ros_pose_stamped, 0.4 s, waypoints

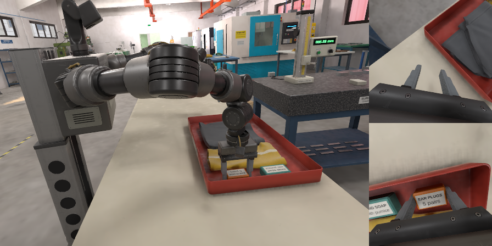R 516 -438 23, 0 0 -100, -99 15 0, 70. L 728 173 114, 29 -41 -87, -88 -47 -8, 46. Base. Camera 234 -990 444, 20 91 -35, 97 -24 -7
right_pose: {position: {x: 0.5159, y: -0.4378, z: 0.0234}, orientation: {x: -0.652, y: 0.759, z: 0.000, w: 0.000}}
right_gripper: {position: 0.0695}
left_pose: {position: {x: 0.7280, y: 0.1734, z: 0.1138}, orientation: {x: 0.823, y: -0.505, z: 0.239, w: 0.100}}
left_gripper: {position: 0.0462}
base: {forward: 0.0000, left: 0.0000, turn_left: 0.000}

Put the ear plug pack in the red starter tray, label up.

right_pose: {position: {x: 0.5161, y: -0.4379, z: 0.0221}, orientation: {x: -0.652, y: 0.759, z: -0.001, w: 0.001}}
right_gripper: {position: 0.0875}
left_pose: {position: {x: 0.7279, y: 0.1732, z: 0.1139}, orientation: {x: 0.823, y: -0.505, z: 0.240, w: 0.100}}
base: {forward: 0.0000, left: 0.0000, turn_left: 0.001}
